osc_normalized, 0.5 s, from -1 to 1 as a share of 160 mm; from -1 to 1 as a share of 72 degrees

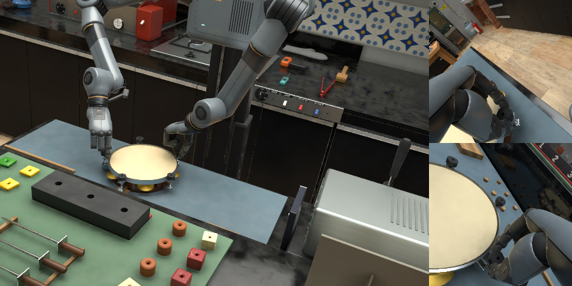R 506 -229 75, 2 2 -100, 84 54 3, 6, tips 16 30 124, 25 61 126, 6 44 75, -13 40 67. L 385 -30 74, -1 -2 -100, 32 95 -2, 6, tips 16 -30 124, 25 -62 125, 6 -44 75, -13 -40 67. Base. Camera 1590 373 815, -85 -20 -48, -30 94 14

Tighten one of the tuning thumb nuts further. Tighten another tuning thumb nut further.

[-0.001, 0.003, -0.001, 0.000, 0.001, -0.014, 1.00, 0.014, 0.166, -0.073, -0.013, -0.155, -0.081, 0.000, 0.000, -0.033, 0.000, 0.000, -0.033, 0.000, 0.000, 0.000, 0.000, 0.000, -0.014, 1.00, 0.021, -0.165, -0.074, -0.011, 0.151, -0.079, 0.000, 0.000, -0.016, 0.000, -0.004, -0.019, 0.000, 0.000, 0.000]
